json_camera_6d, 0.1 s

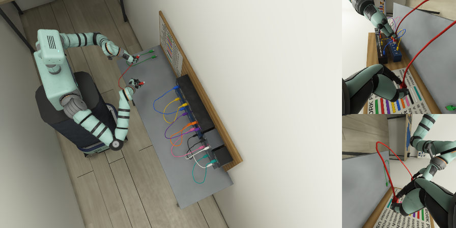R -202 -197 1693, 64 -5 77, -40 -87 28, 3, tips 13 29 104, 13 51 106, 6 38 52. L -234 -372 1728, 48 -23 85, -72 -65 23, 3, tips 15 -28 104, 13 -51 105, 6 -38 52. Base. Camera 2576, 2 -35 -94
{"right": {"position": [-0.202, -0.197, 1.693], "rotation": [-0.660, 0.486, 0.573, -0.401, -0.873, 0.278], "gripper": 0.003, "thumb": [0.013, 0.029, 0.104], "index": [0.013, 0.051, 0.106], "middle": [0.006, 0.038, 0.052]}, "left": {"position": [-0.234, -0.372, 1.728], "rotation": [-0.502, 0.721, 0.478, -0.718, -0.655, 0.235], "gripper": 0.003, "thumb": [0.015, -0.028, 0.104], "index": [0.013, -0.051, 0.105], "middle": [0.006, -0.038, 0.052]}, "base": [0.000, 0.000, 0.000]}

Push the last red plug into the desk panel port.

{"right": {"position": [-0.202, -0.197, 1.693], "rotation": [-0.660, 0.485, 0.573, -0.401, -0.873, 0.277], "gripper": 0.000, "thumb": [0.014, 0.042, 0.100], "index": [0.015, 0.039, 0.101], "middle": [0.005, 0.038, 0.052]}, "left": {"position": [-0.234, -0.372, 1.728], "rotation": [-0.502, 0.721, 0.478, -0.718, -0.655, 0.234], "gripper": 0.000, "thumb": [0.014, -0.040, 0.100], "index": [0.015, -0.038, 0.101], "middle": [0.006, -0.038, 0.053]}, "base": [0.000, 0.000, 0.000]}
